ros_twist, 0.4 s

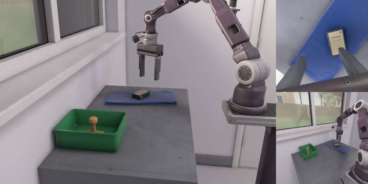R 484 -222 125, 1 0 -100, 85 -53 1, 72. Camera 376 897 455, 13 -93 -34, -99 -14 0

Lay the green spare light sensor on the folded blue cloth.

twist: {linear: {x: -0.001, y: 0.001, z: 0.001}, angular: {x: 0.00, y: 0.00, z: 0.00}}
gripper: {position: 0.072}
